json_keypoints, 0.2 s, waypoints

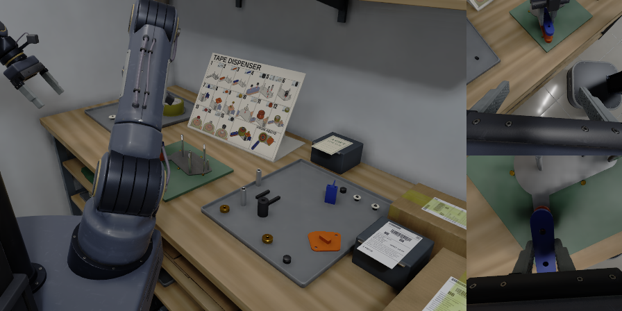R 531 -102 72, 0 0 -100, -95 -31 0, 30. L 538 173 225, -2 -57 -82, -100 4 0, 110. Base. Camera -522 -411 607, 88 3 -47, 3 -100 0
{"right": {"points": [530.5, -102.1, 192.1, 554.8, -94.3, 72.2, 507.1, -109.9, 72.0]}, "left": {"points": [540.5, 241.4, 323.2, 473.1, 174.8, 225.0, 603.0, 170.2, 225.0]}, "base": [0.0, 0.0, 0.000]}

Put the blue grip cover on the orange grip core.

{"right": {"points": [530.4, -101.7, 187.0, 549.9, -95.5, 67.1, 511.7, -108.0, 67.0]}, "left": {"points": [540.6, 241.4, 323.2, 473.1, 174.9, 224.9, 603.1, 170.2, 224.9]}, "base": [0.0, 0.0, 0.001]}
